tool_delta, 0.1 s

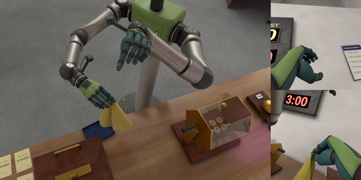R -55 699 422, 72 62 -30, 36 -71 -61, 0, tips 15 42 125, 22 52 126, 5 49 126, -12 48 122, -28 49 109. L -9 394 363, -30 19 -94, -26 93 27, 44, tips 15 -17 125, 21 -76 125, 4 -76 125, -13 -77 122, -27 -79 109. Camera 1094, 5 82 57, 100 -6 0

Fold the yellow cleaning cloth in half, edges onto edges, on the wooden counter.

R498499500508492492500t507544472i495471485m500487492r500500500l500500500 L500500500500500500499t500500499i500500500m500500500r500500500l500500500
